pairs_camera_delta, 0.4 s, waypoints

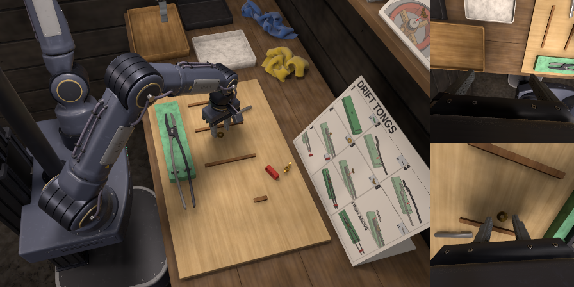R 17 -44 1123, -1 59 81, -80 48 -36, 40. L -171 -432 1096, -1 59 81, 25 79 -57, 110. Base. Camera 927, 1 -58 -81

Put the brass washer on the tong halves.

R: position x=+0 y=+9 z=+13 rotation rx=+0.3 ry=-0.2 rz=+0.2 | L: position x=+0 y=+0 z=+0 rotation rx=+0.1 ry=+0.0 rz=+0.0 | base forward=+0 left=+0 turn_left=+0.0
